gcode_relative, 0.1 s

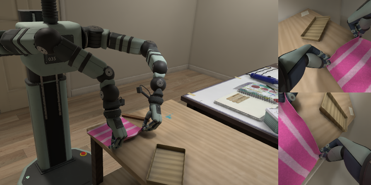R 555 20 18, -25 -17 -95, 96 9 -26, 0, tips 9 33 105, 19 39 104, 4 43 107, -10 38 103. L 546 179 26, -30 -45 -84, -95 13 27, 0, tips 12 -34 105, 18 -42 105, 2 -37 105, -11 -38 102. Camera 1144 -387 544, -69 61 -39, 64 76 5

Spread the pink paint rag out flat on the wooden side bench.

T1 G91 G1 X11.9 Y2.8 Z-0.7 A0.6 B-0.4 C0.1 S0.0
T2 G91 G1 X10.7 Y2.8 Z-1.4
